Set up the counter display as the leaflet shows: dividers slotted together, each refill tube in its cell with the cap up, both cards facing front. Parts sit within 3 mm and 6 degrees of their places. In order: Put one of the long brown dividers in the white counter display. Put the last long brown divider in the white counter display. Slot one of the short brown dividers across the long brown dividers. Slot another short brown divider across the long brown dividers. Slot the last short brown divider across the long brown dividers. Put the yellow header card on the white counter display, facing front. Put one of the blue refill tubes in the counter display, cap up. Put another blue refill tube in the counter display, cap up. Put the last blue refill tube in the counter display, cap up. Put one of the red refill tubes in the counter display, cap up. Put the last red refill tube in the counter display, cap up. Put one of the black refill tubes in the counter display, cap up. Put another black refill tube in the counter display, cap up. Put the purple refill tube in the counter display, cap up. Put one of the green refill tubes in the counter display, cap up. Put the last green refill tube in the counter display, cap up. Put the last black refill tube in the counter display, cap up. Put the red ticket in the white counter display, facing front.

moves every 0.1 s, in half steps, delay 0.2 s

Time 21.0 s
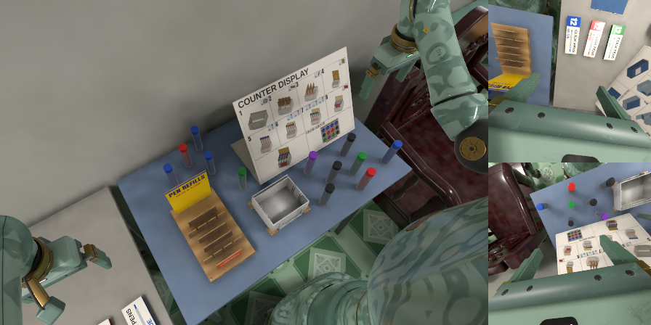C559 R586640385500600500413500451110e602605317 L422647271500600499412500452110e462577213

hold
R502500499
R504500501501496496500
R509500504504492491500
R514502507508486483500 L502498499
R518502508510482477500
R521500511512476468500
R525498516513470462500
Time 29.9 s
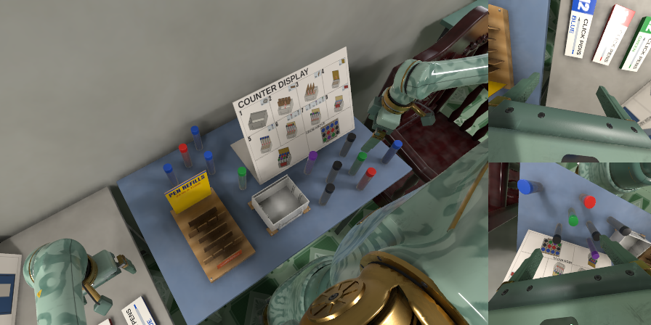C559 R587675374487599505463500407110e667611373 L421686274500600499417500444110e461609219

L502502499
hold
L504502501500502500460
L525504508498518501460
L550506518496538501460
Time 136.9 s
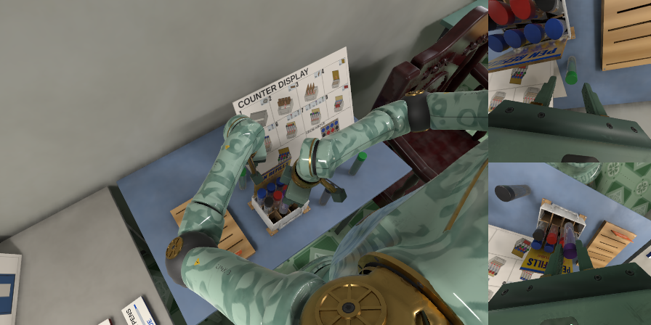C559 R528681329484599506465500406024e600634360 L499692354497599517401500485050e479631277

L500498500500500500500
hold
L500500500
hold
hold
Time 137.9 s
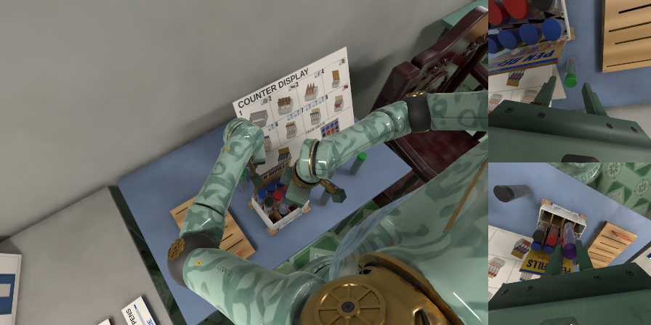C559 R528684329485599507464501407024e600635359 L498695354497599516401500485050e480632277

R502542499 L502520499
R501548498
R500546500 L500500500
R500540500 L499500498502500499460
R500522500 L500500500502500499460
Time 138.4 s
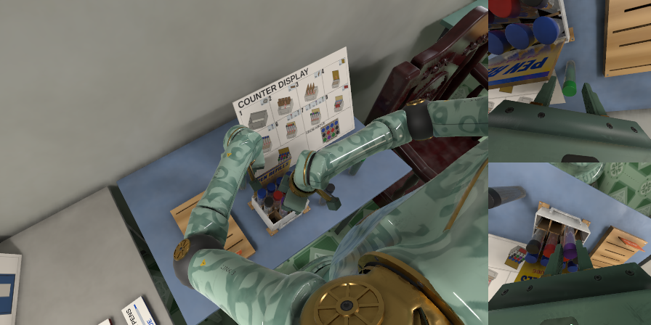C559 R528695329485599507464501407024e602639356 L498700354497599517401500485050e481633277

R501506498 L500500500500500500460
L500500500500500500475
hold
hold
hold
hold
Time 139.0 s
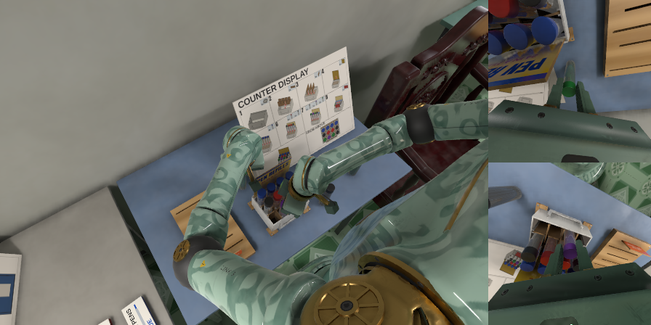C559 R528698329484599507464501407024e603640355 L498700354498598517401500485024e481633276

hold
R500500500500500500514 L501472496500502500500
R500500500500500500505 L500444485500504500500
R500500500 L499432457500508500500
R502496499 L497436426498514501500
R507476496 L496444406498518501500
R514454498500500500521 L501450401498518501500
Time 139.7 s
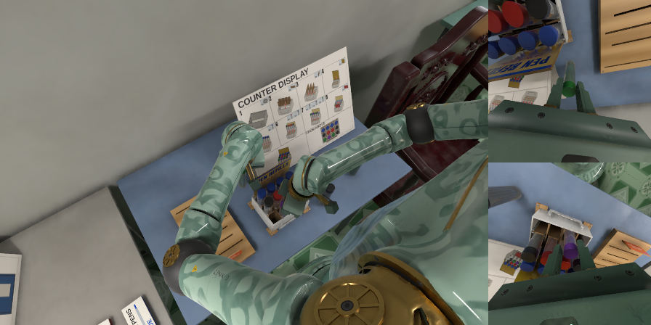C559 R529698329484599507464501407029e603640355 L498689348498598518401500489024e473630268

R536444511500498500500 L521450404498520501500
R559446528499496498500 L543450412498522501500
R576464544499494498500 L569452432498522501500
R583486557500494500500 L587462453498520501500
R584496561500492500500 L589490477498518501500
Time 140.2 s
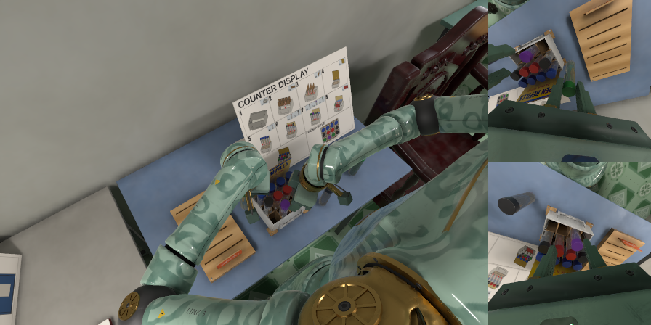C559 R538686332484599506466501406050e613636364 L504675324501598518400499507024e465624253

R584496561500492500500 L577520495499514498500
R585494558499492498500 L550540508499508498500
R585494557501494498500 L520546513
R583494559502494499500 L505534511e519522495
R584496561500492500500 L501518504
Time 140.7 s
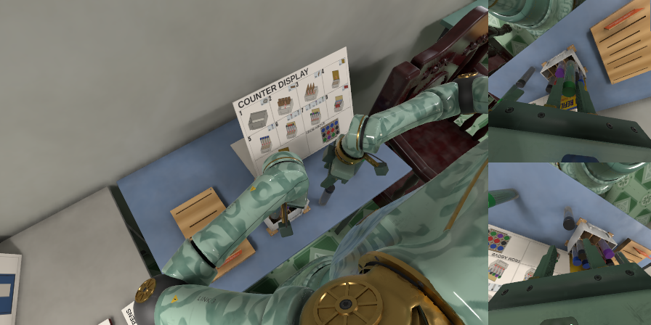C559 R560684348484599505472500404050e639629372 L522678321503599516402500519024e471630259

R584496561500492500500 L501506502
R583498557500492500500
R578506554500494500500
R568516546500494500500
R542528528
